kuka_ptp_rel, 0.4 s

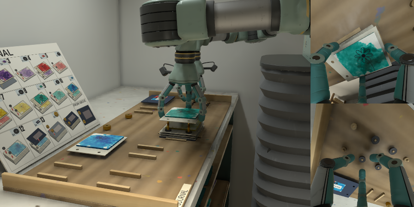R joints 73 58 -81 103 -133 105 102, 473 -334 42, 0 0 -100, -1 100 0, 41, tips 0 -28 146, 25 14 146, -25 14 147. L joints 85 13 -94 104 -128 104 -30, 426 -11 68, 0 0 -100, 1 -100 0, 115, tips 0 64 148, 58 -33 147, -58 -33 147. Torso joints 335. Base. Camera 201 937 325, 31 -92 -23, -95 -32 0

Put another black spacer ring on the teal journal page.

R: PTP_REL {A1 -1.62, A2 -0.30, A3 -0.01, A4 -0.70, A5 -0.40, A6 -1.67, A7 0.47}
R: GRIP(40.7)
L: PTP_REL {A1 -0.16, A2 0.11, A3 -0.11, A4 0.17, A5 -0.15, A6 -0.14, A7 0.14}
L: GRIP(100.4)
L: SET_thumb({thumb_x 0.0, thumb_y 1.6, thumb_z -0.3})
L: SET_index({index_x -0.9, index_y 0.8, index_z -0.1})
L: SET_middle({middle_x 1.0, middle_y 0.9, middle_z 0.0})
